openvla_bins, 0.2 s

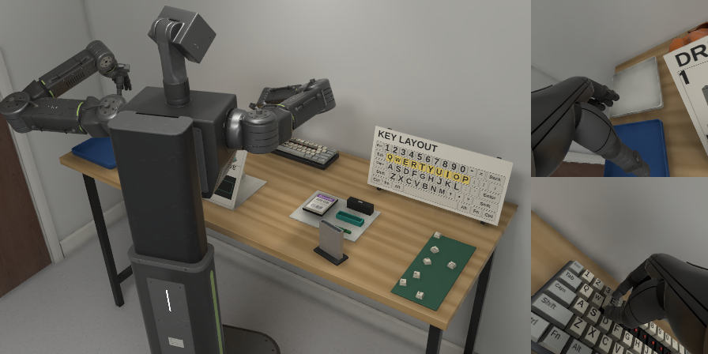R 66 -161 2165, 4 84 54, 60 -46 66, 4, tips 13 27 105, 14 51 106, 5 37 60, -8 34 53, -18 33 48. L -479 -282 1988, 4 84 54, -12 54 -83, 81, tips 13 10 103, 18 -89 104, 3 -90 105, -11 -90 102, -24 -88 86. Base. Camera 1096, -5 -84 -54

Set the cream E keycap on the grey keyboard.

128 128 128 128 128 128 0 128 128 128 128 128 128 128 128 128 128 128 128 128 128 128 128 128 128 128 128 128 255 128 128 128 128 128 128 128 128 128 128 128 128 128 128 128 128 128 128
